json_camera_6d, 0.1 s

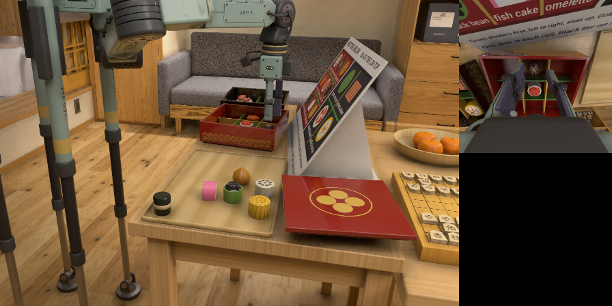R 108 -109 1084, -2 93 37, -29 34 -89, 41. Base. Camera 1133, 2 -93 -37
{"arm": {"position": [0.108, -0.109, 1.084], "rotation": [0.956, 0.127, -0.265, -0.293, 0.343, -0.892], "gripper": 0.041}, "base": [0.000, 0.000, 0.000]}

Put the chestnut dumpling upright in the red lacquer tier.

{"arm": {"position": [0.100, -0.117, 1.054], "rotation": [0.970, 0.112, -0.215, -0.241, 0.353, -0.904], "gripper": 0.046}, "base": [0.000, 0.000, 0.000]}
